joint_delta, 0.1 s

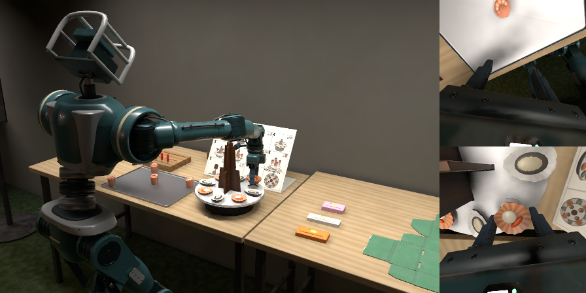R joints 90 31 -113 54 -76 72 90, 597 -290 856, -1 0 -100, 94 35 -1, 61. L joints 65 52 -73 129 76 -97 39, 341 180 911, 1 0 -100, -58 -82 -1, 73. Torso joints 392. Base. Camera -759 -1151 1543, 75 58 -32, 61 -79 0

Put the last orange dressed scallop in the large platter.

R498499500499499498500497 B500500500
